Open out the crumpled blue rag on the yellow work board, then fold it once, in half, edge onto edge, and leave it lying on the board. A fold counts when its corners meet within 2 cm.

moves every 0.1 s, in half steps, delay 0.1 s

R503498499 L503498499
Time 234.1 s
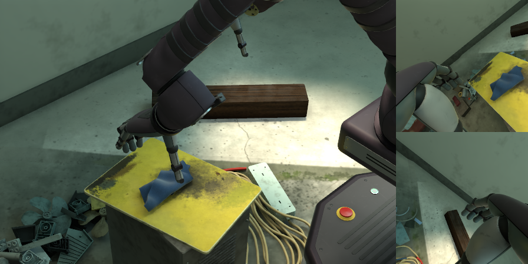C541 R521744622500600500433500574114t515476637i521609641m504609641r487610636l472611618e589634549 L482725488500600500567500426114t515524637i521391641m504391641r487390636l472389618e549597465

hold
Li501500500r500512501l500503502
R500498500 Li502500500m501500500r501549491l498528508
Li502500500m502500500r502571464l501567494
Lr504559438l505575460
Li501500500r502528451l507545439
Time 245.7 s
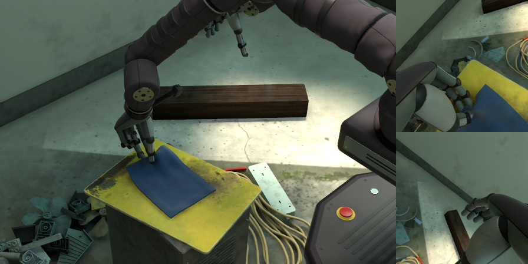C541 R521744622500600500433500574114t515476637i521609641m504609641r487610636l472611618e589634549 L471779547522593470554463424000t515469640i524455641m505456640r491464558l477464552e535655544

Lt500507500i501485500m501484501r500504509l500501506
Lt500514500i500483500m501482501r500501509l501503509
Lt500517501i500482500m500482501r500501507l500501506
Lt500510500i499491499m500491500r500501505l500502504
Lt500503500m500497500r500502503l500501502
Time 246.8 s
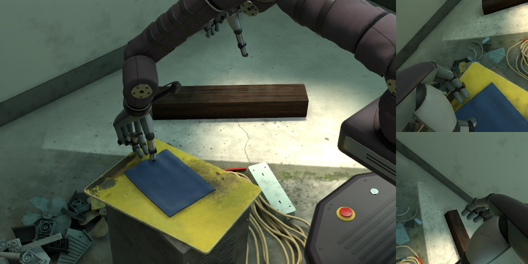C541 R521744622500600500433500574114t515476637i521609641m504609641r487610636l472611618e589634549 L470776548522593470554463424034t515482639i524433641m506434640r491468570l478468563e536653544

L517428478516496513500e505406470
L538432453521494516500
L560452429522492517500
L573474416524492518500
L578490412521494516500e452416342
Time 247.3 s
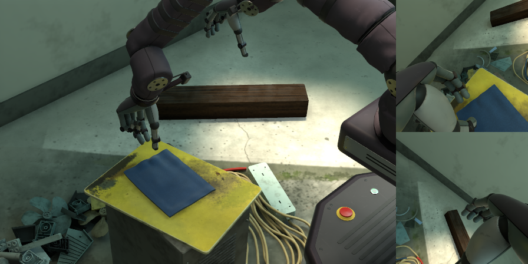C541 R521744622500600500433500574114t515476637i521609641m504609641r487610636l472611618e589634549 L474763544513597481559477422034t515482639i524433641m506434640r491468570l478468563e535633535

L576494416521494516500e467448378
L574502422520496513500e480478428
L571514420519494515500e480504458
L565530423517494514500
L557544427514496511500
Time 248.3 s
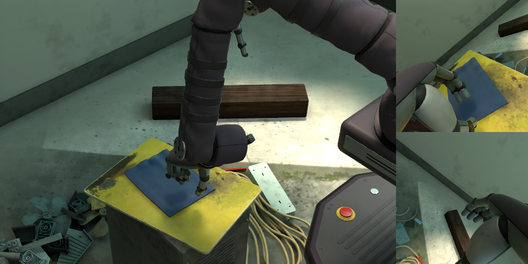C541 R521744622500600500433500574114t515476637i521609641m504609641r487610636l472611618e589634549 L499772516496600504566506425034t515482639i524433641m506434640r491468570l478468563e522631508

hold
L501498498
hold
L499510502
L499528502500502500500
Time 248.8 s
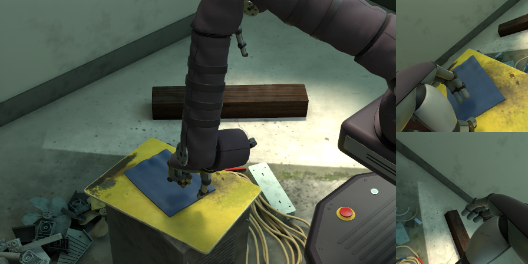C541 R521744622500600500433500574114t515476637i521609641m504609641r487610636l472611618e589634549 L499773515496600505566506425034t515482639i524433641m506434640r491468570l478468563e521632508

L497546501
L496550500
L497540501502502501500
L499522502
hold
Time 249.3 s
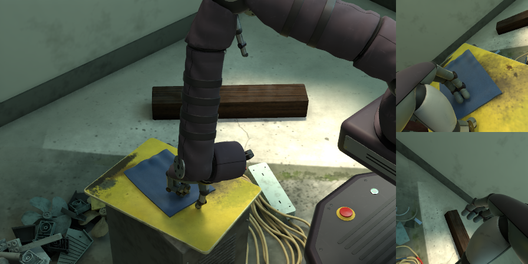C541 R521744622500600500433500574114t515476637i521609641m504609641r487610636l472611618e589634549 L498782515496600505565506424034t515482639i524433641m506434640r491468570l478468563e519640509

hold
L502500501499500502500
hold
Li500500499
Lt500499500i500502499m500501500
Lt500495500i500505500m500505500
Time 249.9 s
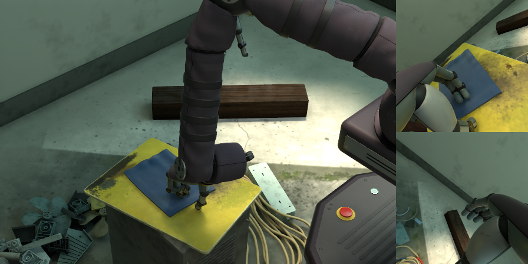C541 R521744622500600500433500574114t515476637i521609641m504609641r487610636l472611618e589634549 L498782515496600505565506424034t515483639i524434640m506434640r491468570l478468563e518641510

Li500504500
Li500504500m500505500
Lt500496500i500505500m500505500
Lt500496500m500505500
Lt500496500i500504500m500505500
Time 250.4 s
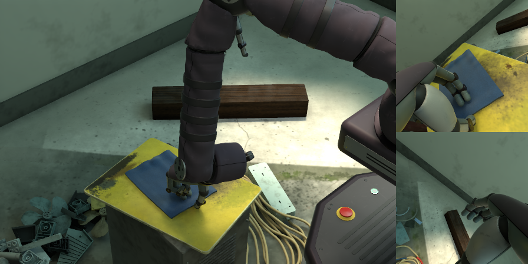C541 R521744622500600500433500574114t515476637i521609641m504609641r487610636l472611618e589634549 L498782515496600505565506424022t515478639i524441640m506441640r491468570l478468563e518641510

Lt500496500i500505500m500505500
Lt500496500m500505500
Lt500496500i500505500m500505500
Lt500495500i500505500m500505500
Lt500495500i500505500m500505500
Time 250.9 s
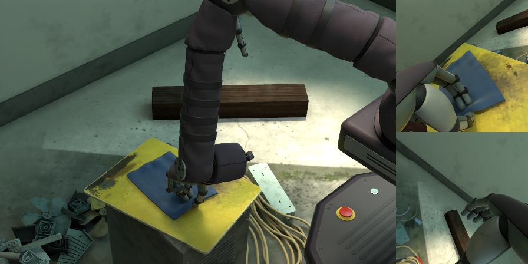C541 R521744622500600500433500574114t515476637i521609641m504609641r487610636l472611618e589634549 L498782515495600505565507424009t515473640i524447640m506449640r491468570l478468563e518641510

Lt500495500i500505500m500505500
Lt500495500i500505500m500505500
Lt500494500i500505500m500505500
Lt500493500i500505500m500505500
Lt500494498i499502499m499503499
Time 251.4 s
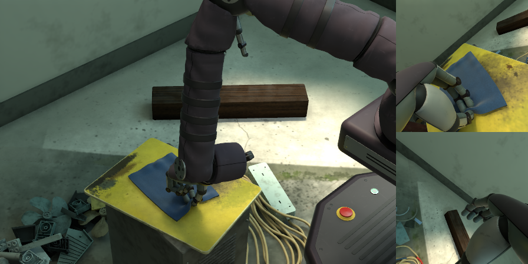C541 R521744622500600500433500574114t515476637i521609641m504609641r487610636l472611618e589634549 L498782515495600505565507424000t515469641i524454641m507454641r491468570l478468563e518641510

Lt501486496i498506498m499507497r500499497l500500498
Lt501480493i497509496m499510495r500500496l500500497
Lt502478493m499510495r500500496
Lm499510495r500499496l500499497
Lr500499496l500499497
L499486502498502499500l500499497
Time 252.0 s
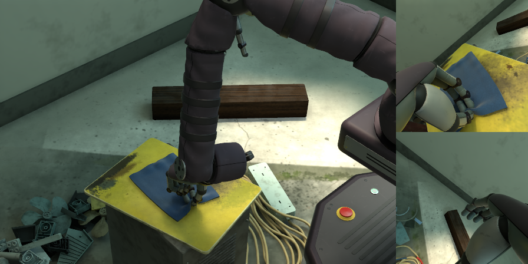C541 R521744622500600500433500574114t515476637i521609641m504609641r487610636l472611618e589634549 L498782515495600505565507424000t515469641i524456641m506455641r491467565l478468559e518641510

L495468508r500499497l500499497
L483448522495502497500r500499497l500499497
L471438538493502493500r500499497l500499497
L456440560485502486500r500499497l500499497
L443450577479502481500
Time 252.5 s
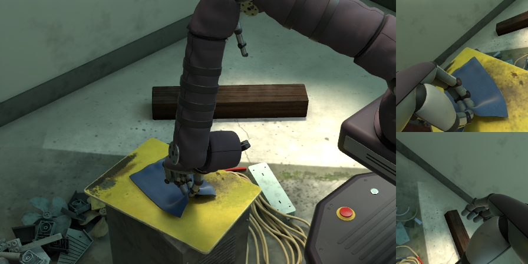C541 R521744622500600500433500574114t515476637i521609641m504609641r487610636l472611618e589634549 L496775518497600503564504423000t515469641i524456641m507455641r491466560l478466554e521634511

L436470585475502479500r500498498l499499499
L431490581476500482500
L436512573478500486500
L442530567480498490500
L456540557484500492500
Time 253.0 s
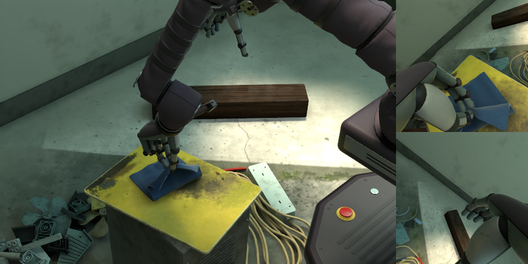C541 R521744622500600500433500574114t515476637i521609641m504609641r487610636l472611618e589634549 L484770534512599488562483423000t515469641i524456641m507456641r491463557l477465552e528630521

L467544543487500494500
L480536527
hold
hold
hold
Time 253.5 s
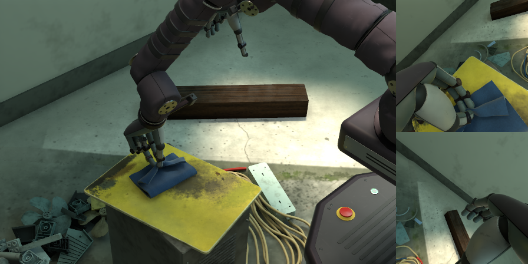C541 R521744622500600500433500574114t515476637i521609641m504609641r487610636l472611618e589634549 L477778542516597480561474425000t515469641i524456641m507456641r491463557l477465552e531643535

L502498501
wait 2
Lt501484495i498504497m499505496r500501502l501500501
Lt500497498i500492500m499492499r500502506l501502505
Lt500510499i500481501m499484499r500504511
Lt500515500i500483500m499482500l501503507
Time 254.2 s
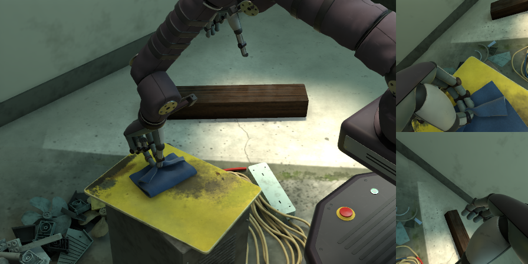C541 R521744622500600500433500574114t515476637i521609641m504609641r487610636l472611618e589634549 L477778542516597480561475425000t515468640i524454641m507453641r491465560l477465554e531643535

Lt500515500i499485499m500484500r500501506l500501506
Lt500507500i499494499m500492500r500500503l500501505
Lt500502500i500497500m500498500
hold
L496484507
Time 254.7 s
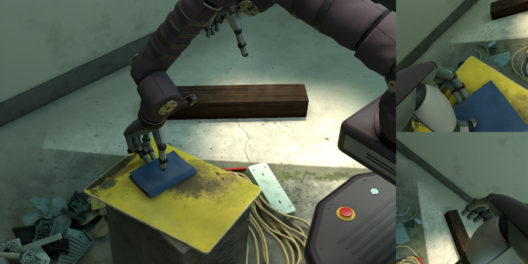C541 R521744622500600500433500574114t515476637i521609641m504609641r487610636l472611618e589634549 L477778542516597480561474425035t515483640i523434640m506433640r491467570l478468563e531643535

L486466517502500501500
L483438522507500504500
L485418519512500510500e509436475
L492398512520500518500e503408440
L497388505526500522500e500394412
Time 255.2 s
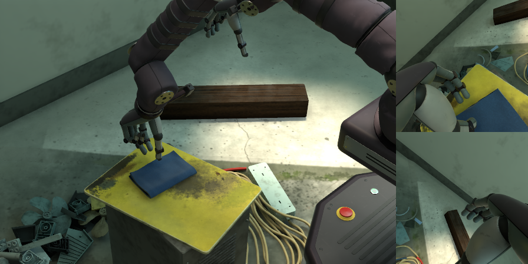C541 R521744622500600500433500574114t515476637i521609641m504609641r487610636l472611618e589634549 L474770545514598483562478425034t515483640i524433640m506434640r491467570l478468563e532638534

L500396500525500521500e498404403
L501416498521500516500e500428419
L503448499513500509500e499460450
Le501482477
hold
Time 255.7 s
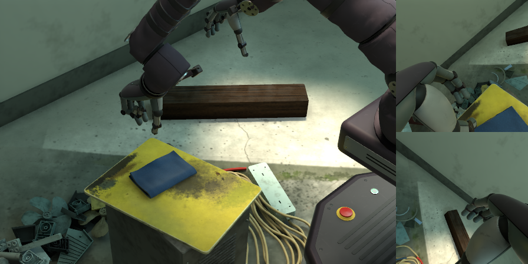C541 R521744622500600500433500574114t515476637i521609641m504609641r487610636l472611618e589634549 L473751547500600499563499423034t515483640i524433640m506434640r491467570l478468563e533619517

hold
hold
hold
hold
hold
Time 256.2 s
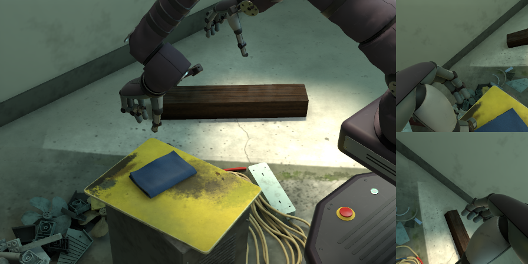C541 R521744622500600500433500574114t515476637i521609641m504609641r487610636l472611618e589634549 L473750547500600500564500423034t515483640i524433640m506434640r491467570l478468563e533618516

hold
hold
hold
hold
hold
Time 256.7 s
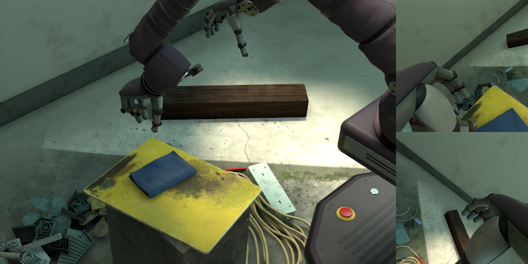C541 R521744622500600500433500574114t515476637i521609641m504609641r487610636l472611618e589634549 L473750547500600500564500423034t515483640i524433640m506434640r491467570l478468563e533618516

done
